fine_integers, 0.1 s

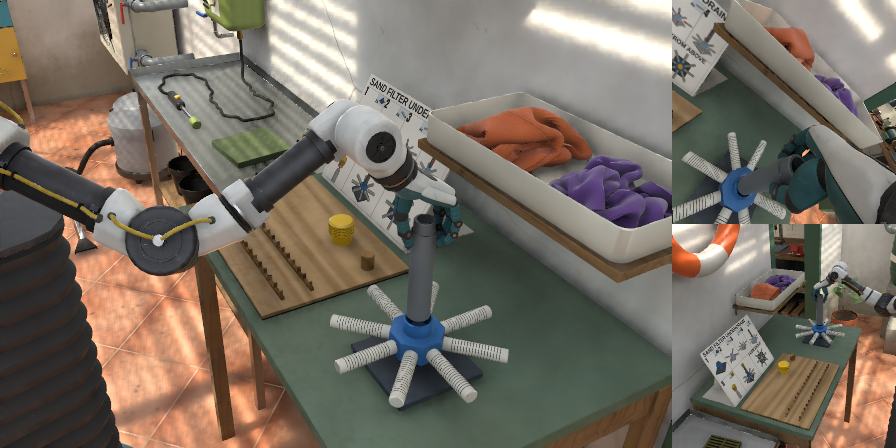R 527 -607 268, 0 -3 -100, 97 -26 1, 31, tips 15 23 124, 21 69 125, 4 70 126, -13 62 121, -28 65 109. Base. Camera -153 -1169 832, 56 64 -53, 75 -67 -1
52688,-60709,26837,24684,19016,-341,3115,1545,2348,12409,2057,6924,12542,353,7002,12593,-1252,6247,12118,-2804,6486,10935,0,0,0

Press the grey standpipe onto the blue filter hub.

52720,-60749,26468,24681,19005,-336,1661,1762,5051,11517,1999,5235,12046,437,5846,12166,-1254,6241,12121,-2797,6477,10935,-1,-3,1
